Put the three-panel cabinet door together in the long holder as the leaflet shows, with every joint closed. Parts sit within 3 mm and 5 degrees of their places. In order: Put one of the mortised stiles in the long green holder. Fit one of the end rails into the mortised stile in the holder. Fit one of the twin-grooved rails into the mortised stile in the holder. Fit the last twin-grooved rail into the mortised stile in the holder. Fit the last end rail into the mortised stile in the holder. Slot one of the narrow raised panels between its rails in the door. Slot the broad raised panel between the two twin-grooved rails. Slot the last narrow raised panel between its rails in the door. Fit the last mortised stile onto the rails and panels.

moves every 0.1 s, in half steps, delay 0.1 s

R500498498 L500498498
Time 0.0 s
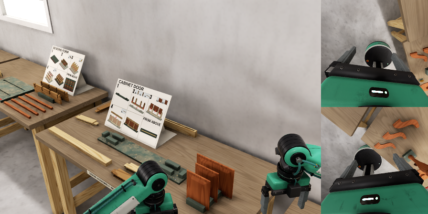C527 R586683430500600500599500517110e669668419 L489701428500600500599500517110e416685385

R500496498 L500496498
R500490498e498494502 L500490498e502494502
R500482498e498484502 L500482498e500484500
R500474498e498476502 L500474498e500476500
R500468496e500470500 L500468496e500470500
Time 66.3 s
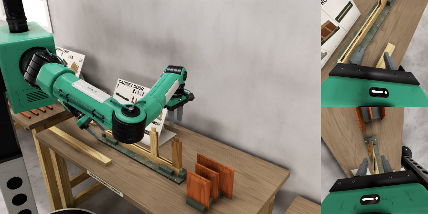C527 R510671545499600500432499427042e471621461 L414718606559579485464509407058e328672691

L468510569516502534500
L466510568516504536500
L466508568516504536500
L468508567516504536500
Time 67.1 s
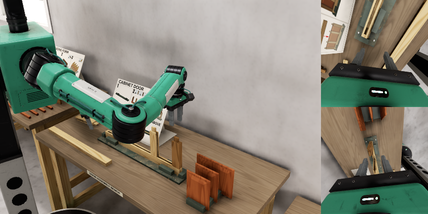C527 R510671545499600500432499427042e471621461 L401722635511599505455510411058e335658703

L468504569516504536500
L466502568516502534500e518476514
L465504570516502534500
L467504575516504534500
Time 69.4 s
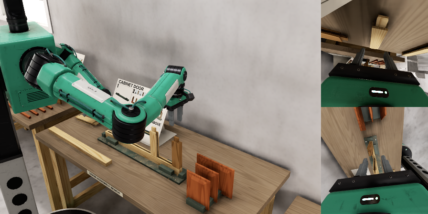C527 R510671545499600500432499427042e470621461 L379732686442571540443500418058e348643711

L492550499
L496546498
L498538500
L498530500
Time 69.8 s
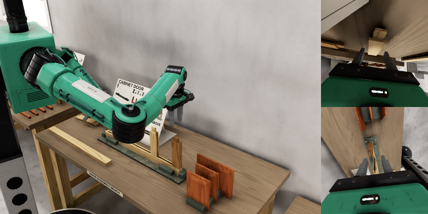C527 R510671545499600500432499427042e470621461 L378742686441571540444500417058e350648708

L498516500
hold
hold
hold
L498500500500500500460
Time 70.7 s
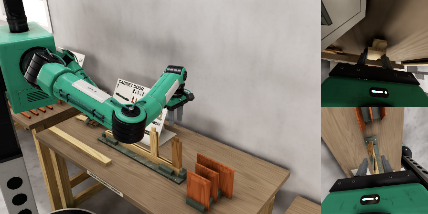C527 R510671545499600500432499427042e470621461 L378745686441571540444500417039e350649707

L498500500500500500490
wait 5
L500470496500500498500
L505442491501496494500
L517432474502490484500e494470519
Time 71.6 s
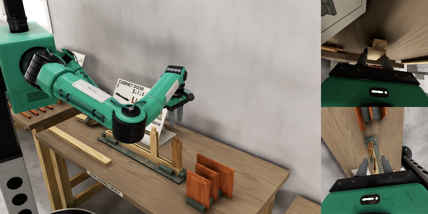C527 R510671545499600500432499427042e470621461 L379741685442571540444501417039e349648707

L529436457505482474500
L538442452506480470500
L540450454504478470500
L539456456504478470500
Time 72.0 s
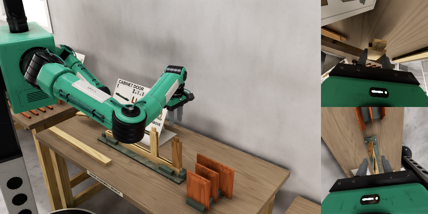C527 R510671545499600500432499427042e470621461 L387727675454582534458514410039e347643711

L539460456504480468500
L537462458504480468500
L535462458504480470500
L535464458504480470500e510500497
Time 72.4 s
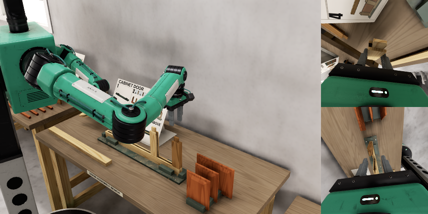C527 R510671545499600500432499427042e470621461 L395718666469590531477524406039e348643711

L535466458504480468500e515500496
L537464460504480468500
L535464460504480468500
L535466460504480468500
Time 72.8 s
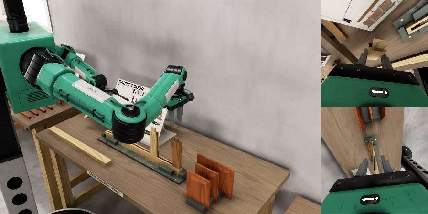C527 R510671545499600500432499427042e470621461 L403711657486594530498530405039e351644710

L537468458504480468500
L537472458504480470500
L539474458504480470500
L541478457504480468500
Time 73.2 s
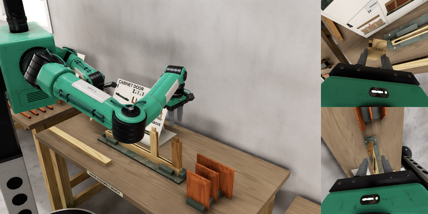C527 R510671545499600500432499427042e470621461 L411705649501595531517531406039e354647707

L542480455504480468500e538522472
L540484454504480468500e540524467
L542488455504480468500e539528462
L544494453504480468500e539530456
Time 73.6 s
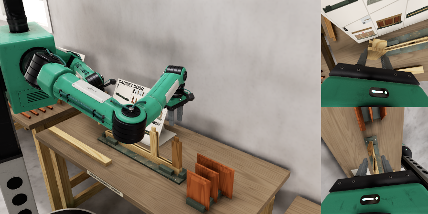C527 R510671545499600500432499427042e471622461 L420702639518592535538527412039e362652701

L546496451504480468500e540530452
L544498451504480468500e540530448
L544496449504480468500e543530445
L547494445504480468500e546528439
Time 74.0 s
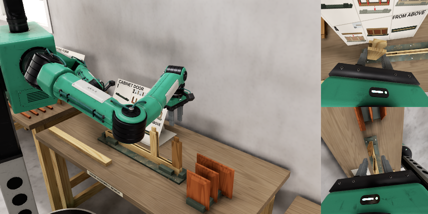C527 R510671545499600500432499427042e470621461 L431701629533585542557518420039e370659690

L547494441504480468500e544526433
L549498441504480468500e543524429
L547506445504482470500e541522430
L533518462502488480500
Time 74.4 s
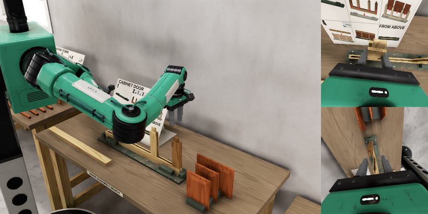C527 R510671545499600500432499427042e471621461 L443701615545573551573503431039e382666672

L517524480501494490500
L505516493
L498504498500500498500
hold
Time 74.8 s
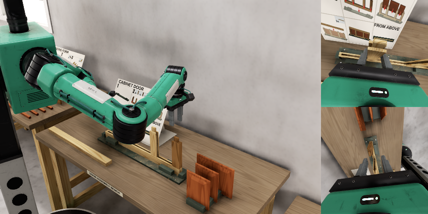C527 R510671545499600500432499427042e471622461 L446705612547571553575500433039e383668668

hold
hold
hold
hold
hold
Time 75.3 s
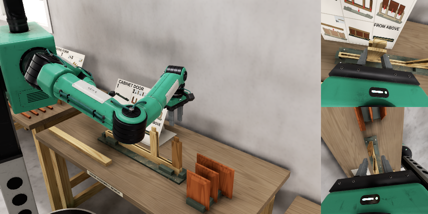C527 R510671545499600500432499427042e471622461 L446705611547571553575500433039e383668668

L498504502
L498508502498500498500
L498510500
L498508500
L498508500
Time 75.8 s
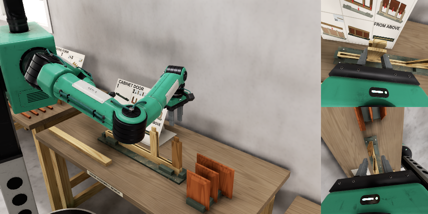C527 R510671545499600500432499427042e471622461 L446707612548571552575499433039e382669668

L496508500
L496508502
L498508502
L498508500
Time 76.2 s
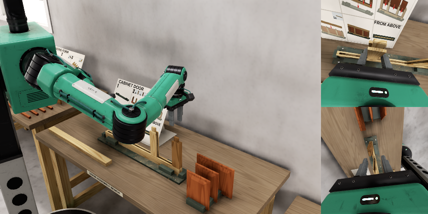C527 R510671545499600500432499427042e471622461 L446709611548571552575499433039e381670667

L498508500
L498510500
L498510500
L498508500e502498498
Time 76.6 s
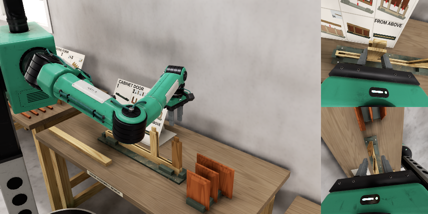C527 R510671545499600500432499427042e471622461 L446711611547571553575500433039e381670667

L498508500e504496498
L500508500
L498508500
L498506500
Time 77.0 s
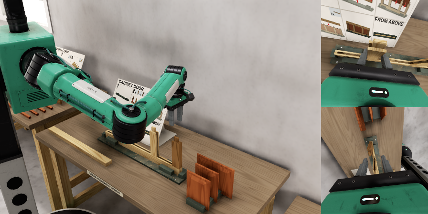C527 R510671545499600500432499427042e471621461 L446713611547571553575500433039e381670667

hold
L500506500498500500500
hold
L498498500500500500500
hold
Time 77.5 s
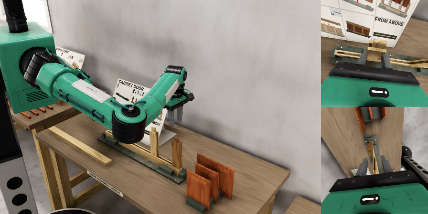C527 R510671545499600500432499427042e471621461 L446713611547570553575500434039e381670666

hold
hold
hold
hold
hold
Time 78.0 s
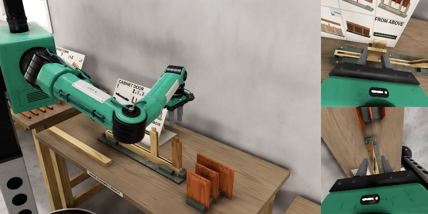C527 R510671545499600500432499427042e471621461 L446713611547570553575500434039e381670666

hold
L498498500500500500517
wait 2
L496498502
hold
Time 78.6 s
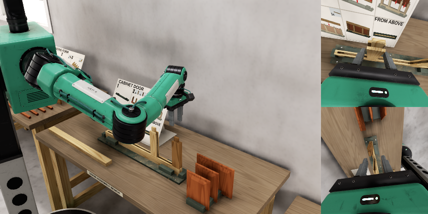C527 R510671545499600500432499427042e471621461 L446713611547570553575500434056e381670666

L493486495498500500500
L486466486498500500506
L480456482498500500500
L480456483498500502500
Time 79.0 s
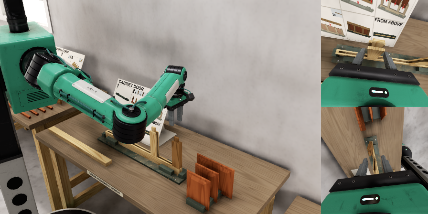C527 R510671545499600500432499427042e471621461 L444709609547571552575499434062e382670666

L482458484496500503500e532472506
L484460486496500503500e578416521
L481462492495500505500e585398526
L466460516493500509500e543420541
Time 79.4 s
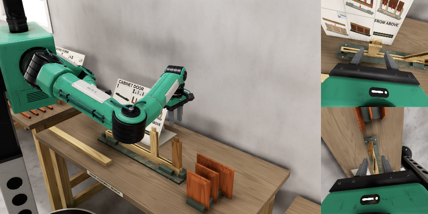C527 R510671545499600500432499427042e471621461 L440700606546573550574499433062e394657669

L446460544488500513500e492454566
L441472574486500512500e451472589
L445490590484500514500e427476602
L454500597484500514500e415470603
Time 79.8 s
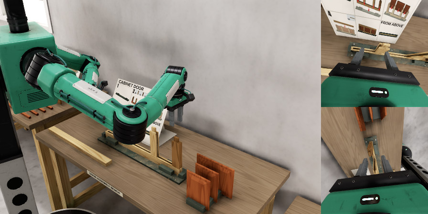C527 R510671545499600500432499427042e471621461 L430693617540581543574500433062e386649686

L460500596484500514500e408464598
L462500596484500516500e403458591
L463500594484500516500e398454582
L463502594484500516500e395452572
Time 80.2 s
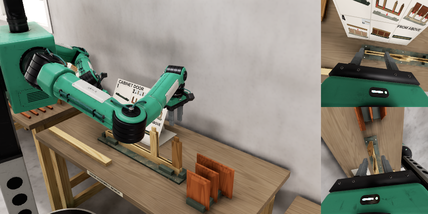C527 R510671545499600500432499427042e470621461 L423694635531589534574500432062e371643702

L462504596482502516500e392450560
L462504598482502518500e391448553
L462500598482500518500e396448542
L462498596482500516500e404450531
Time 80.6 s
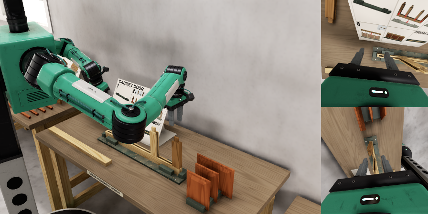C527 R510671545499600500432499427042e470621461 L415695658518596520573501432062e342630718

L463498594482502516500e413454522
L463498592482502516500e424460513
L463498594482500518500e437462509
L465500594482500518500
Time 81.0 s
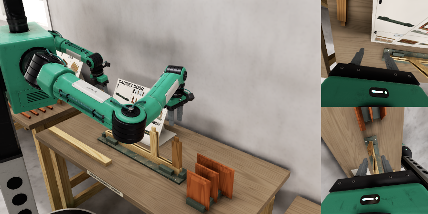C527 R510671545499600500432499427042e470621461 L408695676507599508572500431062e327622721

L465502594482502516500
L465504594484502516500
L469506595484500516500
L473520591484500516500
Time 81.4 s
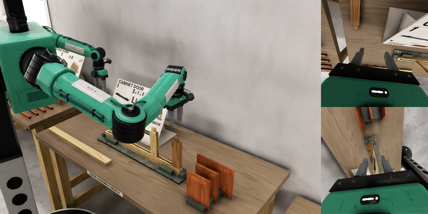C527 R510671545499600500432499427042e470621461 L400695700493600493572500430062e315616722

L475536588484502516500
L483554577486502514500
L490568569486500514500e547528497
L497580556486500514500e563534495
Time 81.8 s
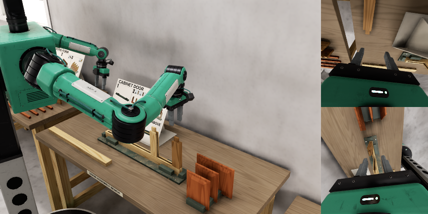C527 R510671545499600500432499427042e470621461 L396705718482596481571500430062e320620722

L501588546488502513500
L502588536491502511500
L500582530491502511500
L500566518
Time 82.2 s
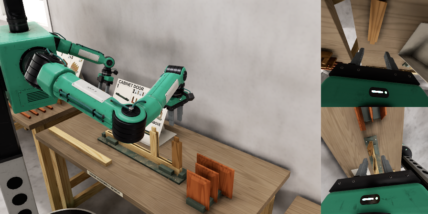C527 R510671545499600500432499427042e470621461 L396721727473592472571499429062e331627720

L499546506500500502500
L498524502
L498508500500500500500
hold
